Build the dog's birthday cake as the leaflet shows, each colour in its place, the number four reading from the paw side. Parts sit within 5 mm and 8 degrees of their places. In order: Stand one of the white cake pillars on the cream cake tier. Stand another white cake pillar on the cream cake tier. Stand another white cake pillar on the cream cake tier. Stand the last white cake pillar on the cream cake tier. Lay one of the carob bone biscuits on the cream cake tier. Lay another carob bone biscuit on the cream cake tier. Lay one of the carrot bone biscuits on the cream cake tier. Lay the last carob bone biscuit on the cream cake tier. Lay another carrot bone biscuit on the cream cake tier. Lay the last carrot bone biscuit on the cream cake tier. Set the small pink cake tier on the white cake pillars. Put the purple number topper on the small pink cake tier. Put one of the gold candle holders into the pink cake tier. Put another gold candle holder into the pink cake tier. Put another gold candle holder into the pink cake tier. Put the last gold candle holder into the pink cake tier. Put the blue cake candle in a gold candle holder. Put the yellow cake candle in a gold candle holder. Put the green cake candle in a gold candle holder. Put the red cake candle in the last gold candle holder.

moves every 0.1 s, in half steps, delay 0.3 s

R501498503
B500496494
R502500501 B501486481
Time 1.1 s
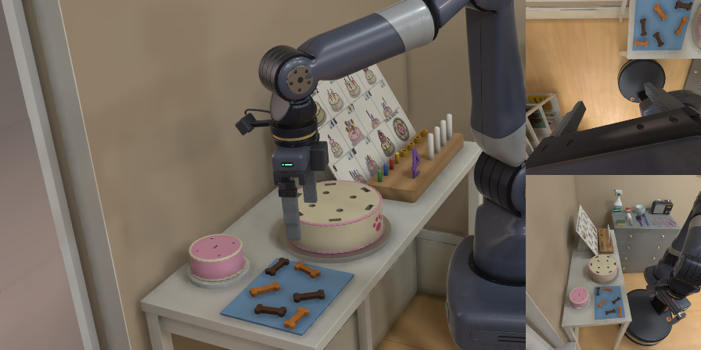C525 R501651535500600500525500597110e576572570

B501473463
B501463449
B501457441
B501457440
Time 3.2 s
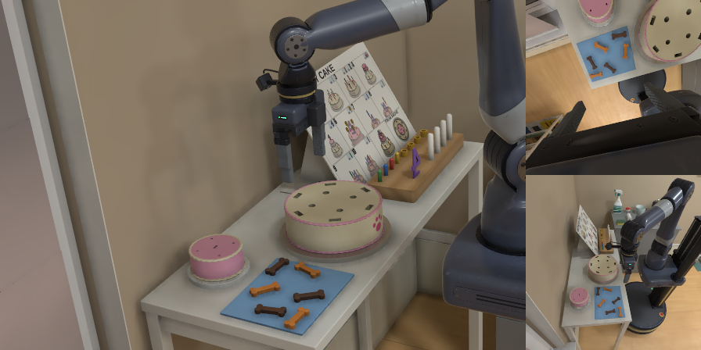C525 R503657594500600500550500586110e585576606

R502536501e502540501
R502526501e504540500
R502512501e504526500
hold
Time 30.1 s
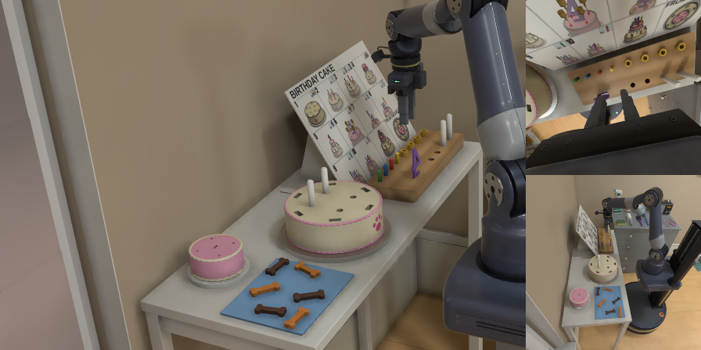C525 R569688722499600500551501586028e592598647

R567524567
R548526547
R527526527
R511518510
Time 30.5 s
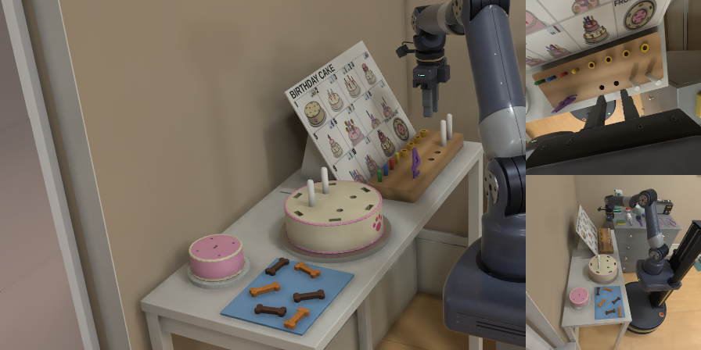C525 R586692738499600499551501586028e597605660

R502512501
hold
hold
hold
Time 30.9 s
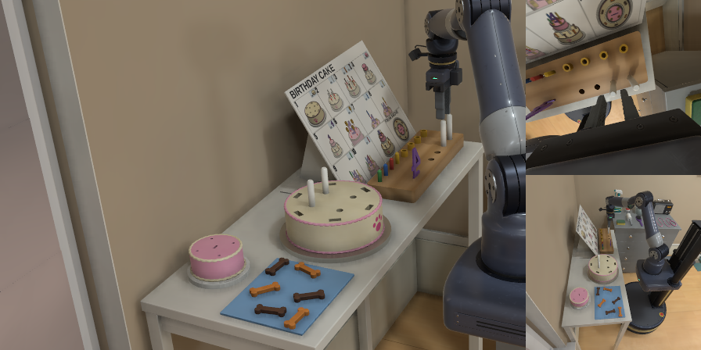C525 R593697746500600500551500586028e599609667

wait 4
R499498497
hold
hold
hold
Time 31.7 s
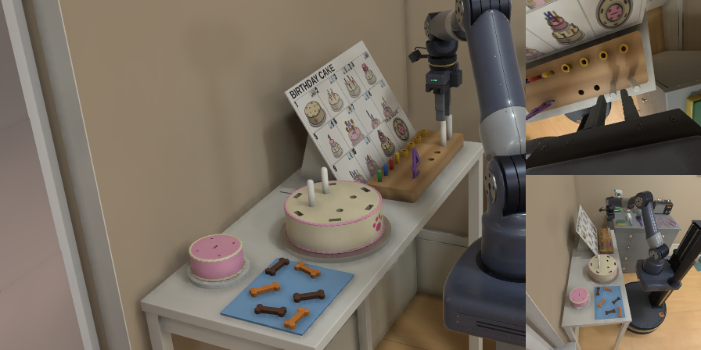C525 R593698746500600500551500586028e599610667

R499518497500498500500
R500536496
R499536497
R501524498
R501514498
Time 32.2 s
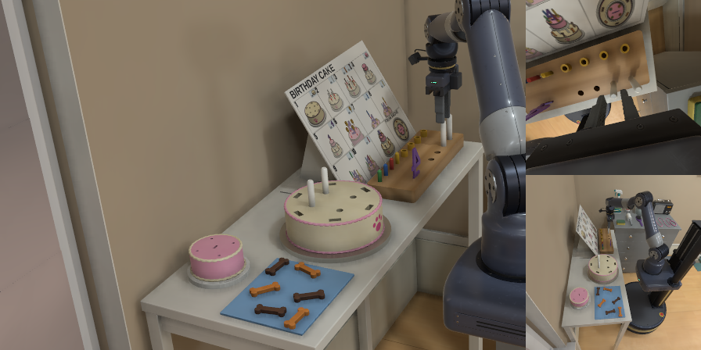C525 R593701745500600500550500586028e599610667

R501508498
hold
hold
R500498500500500500483
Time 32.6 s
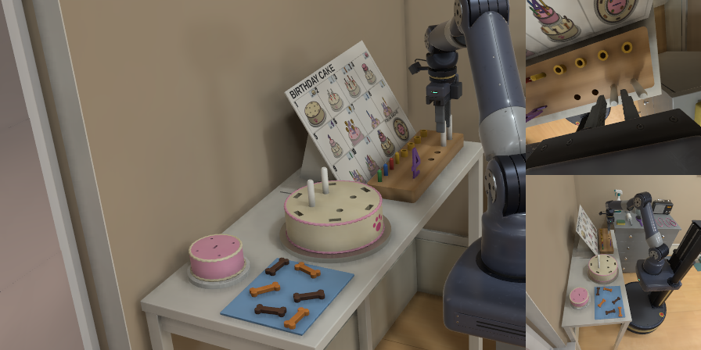C525 R593706745500600500550500587028e599611669

R500500500
hold
R499500497
hold
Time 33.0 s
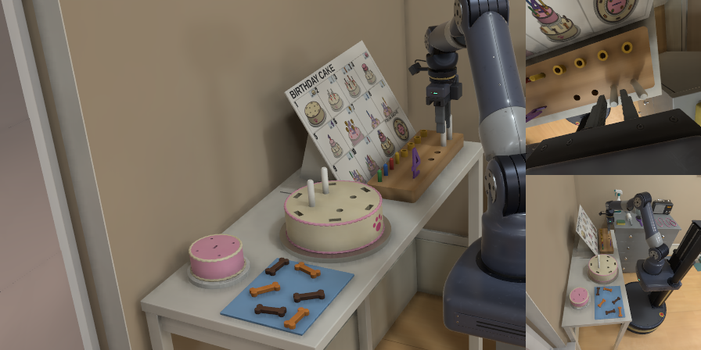C525 R593706745500600500550500587022e599612669

hold
R499476497
R500454496
R497448480
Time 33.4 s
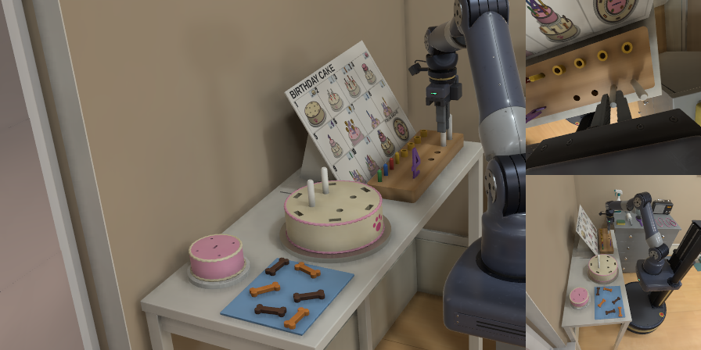C525 R593707745500600500550500587013e599612669

R490456461
R482460435
R475468411
R468472399
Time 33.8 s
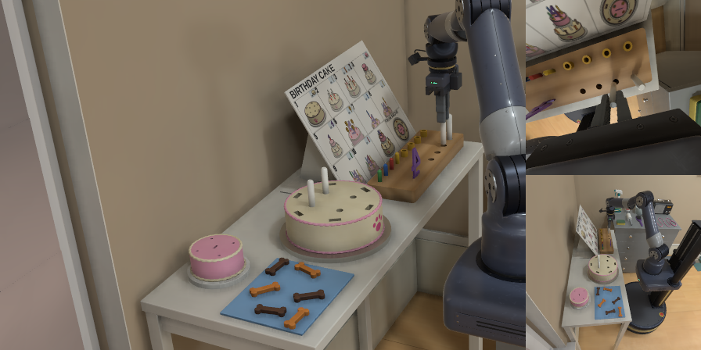C525 R592698742500600500550500587013e599609666

R463476396
R459478399
R457480400
R452484400
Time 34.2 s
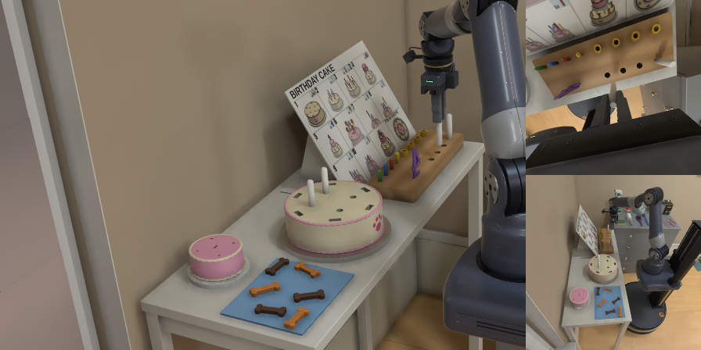C525 R586691723500600500550500587013e598599650

R450486399
R449488402
R443488404
R441488409
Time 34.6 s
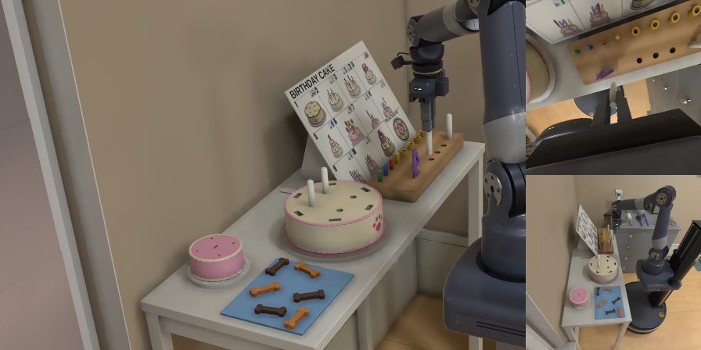C525 R575688701500600501550499587013e598592631

R437488412
R432490412
R427492414
R425492417499502502500
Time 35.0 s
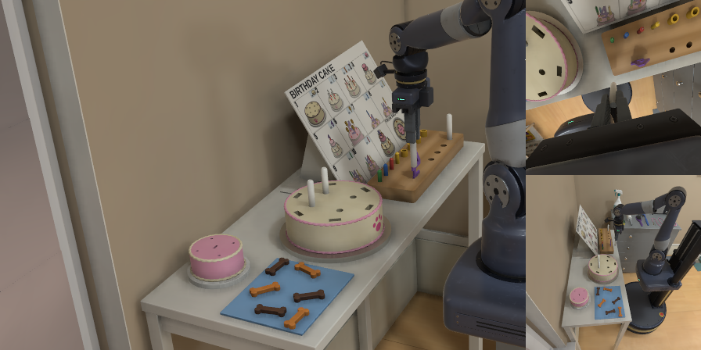C525 R563685681500600501550499587013e600589616

R423492421
R419496425
R414498432
R412500440
